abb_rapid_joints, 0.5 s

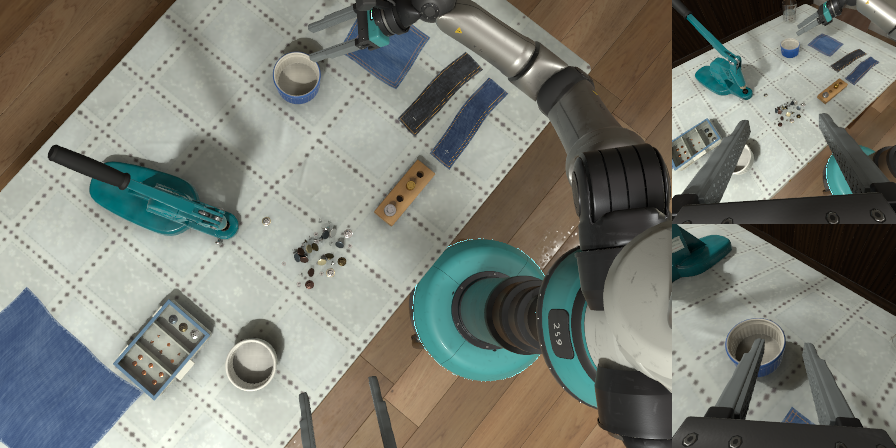R joints -18 38 47 98 -111 60 -32, 375 -530 841, 82 -3 -57, -4 -100 -1, 44. L joints 59 42 -28 112 -77 87 -19, 387 48 1067, 9 -77 -63, -99 -14 3, 80. Torso joints 180. Camera 384 -89 1805, -1 -11 -99, -100 9 0
T_ROB_R: MoveAbsJ [-17.8,37.5,46.6,97.6,-111.5,59.6,-32.1], vmax, fine, tool0;
T_ROB_R: g_MoveTo 44.3;
T_ROB_L: MoveAbsJ [59.3,42.3,-28.2,112.1,-77.4,87.4,-18.9], vmax, fine, tool0;
T_ROB_L: g_MoveTo 80.0;
Set_torso [180.0];

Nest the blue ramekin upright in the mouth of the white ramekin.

T_ROB_R: MoveAbsJ [-15.8,36.3,43.5,95.7,-114.0,56.2,-32.4], vmax, fine, tool0;
T_ROB_L: MoveAbsJ [59.2,42.2,-28.2,112.0,-77.3,87.4,-19.0], vmax, fine, tool0;
